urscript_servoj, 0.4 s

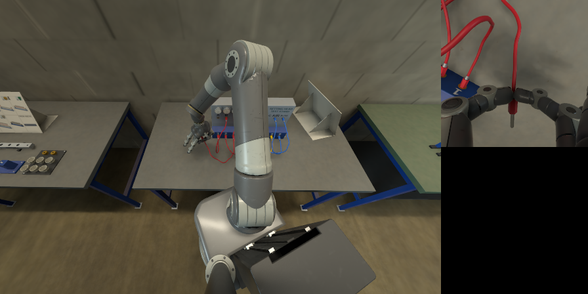R joints 23 42 29 112 -49 42 -75, 566 0 917, 1 -4 -100, -11 99 -4, 0, tips 0 -14 158, 30 117 164, 0 9 161, -30 117 163. Torso joints 841. Base. Head -24 56. Camera 5 128 1698, 51 -22 -83, -40 -91 0
servoj([0.3977, 0.7245, 0.5130, 1.9461, -0.8552, 0.7379, -1.3098])
rq_move(255)
set_thumb([0.000, -0.014, 0.158])
set_index([0.030, 0.117, 0.164])
set_middle([0.000, 0.009, 0.161])
set_ring([-0.030, 0.117, 0.163])
set_torso([0.841])
set_base([0.000, 0.000, 0.0000])
set_head([-0.4157, 0.9859])

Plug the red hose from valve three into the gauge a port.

servoj([0.4400, 0.7002, 0.4271, 1.8330, -0.7842, 0.8683, -1.2012])
set_thumb([0.000, -0.010, 0.157])
set_index([0.030, 0.118, 0.163])
set_middle([0.000, 0.003, 0.157])
set_ring([-0.030, 0.118, 0.162])
set_base([0.000, 0.000, -0.0001])
